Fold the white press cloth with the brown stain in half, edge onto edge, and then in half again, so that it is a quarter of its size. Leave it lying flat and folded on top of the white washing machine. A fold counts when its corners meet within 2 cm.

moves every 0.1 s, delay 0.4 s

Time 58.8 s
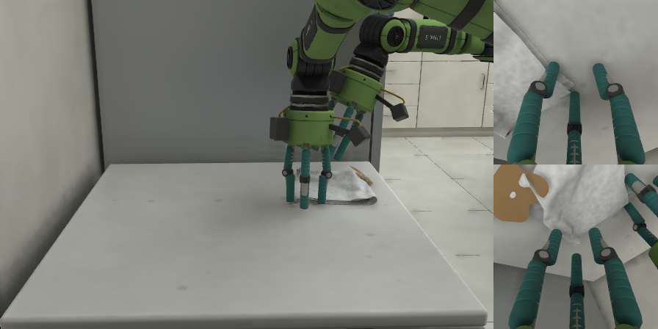C517 R539570509461591485497483402038e628523547 L528582480497599486484485402047e544492428

hold
hold
hold
hold
hold
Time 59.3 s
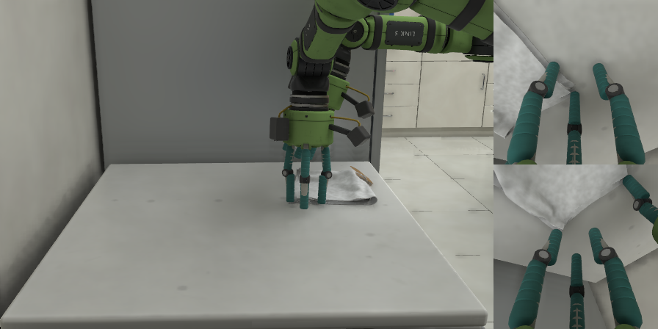C517 R528569509465593489493486401038e617521527 L528582479497599486483485402047e544492428

R499502501
hold
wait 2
R499505499500500500474
R498510498
R498516498500500501500
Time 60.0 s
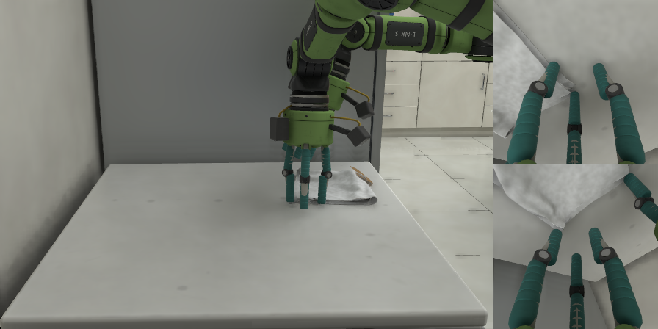C517 R527570510464593489492486401038e617521527 L528582479497599486484485402047e544492428

R498518500
R498518503
R499516506500500501500
R498514507
R499512508
